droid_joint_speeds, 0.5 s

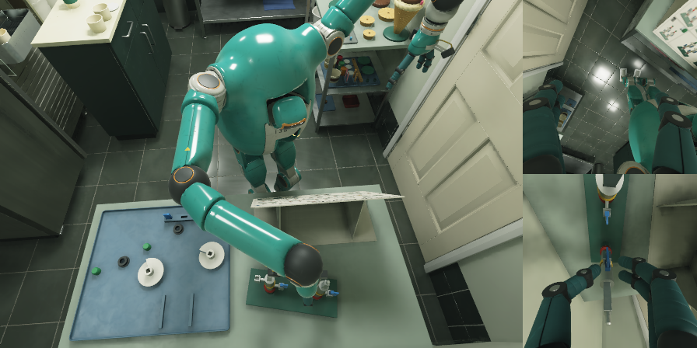R joints 90 58 -69 63 100 -89 -119, 590 -282 205, 6 15 -99, -81 59 4, 24, tips 0 -21 146, 12 20 146, -12 20 146. L joints 9 132 21 115 -43 88 -56, 300 321 360, 0 0 -100, 0 -100 0, 126, tips 0 75 145, 12 -74 147, -12 -74 147. Torso joints 484. Base. Camera 636 -428 939, -44 26 -86, 56 83 -3

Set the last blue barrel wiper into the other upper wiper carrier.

[0.04, 0.03, 0.02, 0.04, 0.01, -0.06, 0.03, 0.81, 0.000, 0.000, 0.000, 0.000, 0.000, 0.000, 0.000, 0.000, 0.000, 0.00, 0.00, 0.00, 0.00, 0.00, 0.00, 0.00, 0.00, 0.000, 0.000, 0.000, 0.000, 0.000, 0.000, 0.000, 0.000, 0.000, 0.000, 0.000, 0.000, 0.000]
